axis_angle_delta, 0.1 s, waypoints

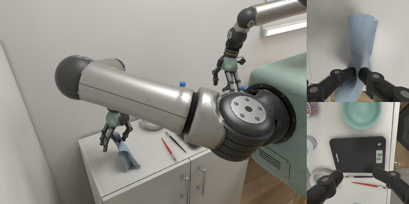R 519 -161 1055, 14 14 -98, -99 2 -14, 40, tips 0 -29 145, 23 103 129, 0 28 146, -23 102 129. L 555 332 930, 1 -1 -100, 0 -100 1, 0, tips 0 9 144, 23 -77 145, 0 -9 146, -23 -78 145. Camera -175 542 1510, 78 -39 -49, -48 -88 -5

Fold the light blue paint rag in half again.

right position: 0.0 0.0 0.0; gripper: 3.9; thumb: 0.0 0.0 0.0; index: 0.0 0.0 0.0; middle: 0.0 0.0 0.0; ring: 0.0 0.0 0.0
left position: 0.0 2.6 3.7; rotation: 0.46 0.33 -0.82 1.2; gripper: 0.0; thumb: 0.0 -0.7 -0.3; index: 0.0 0.0 0.0; middle: 0.0 1.2 -0.5; ring: 0.0 -0.1 0.0
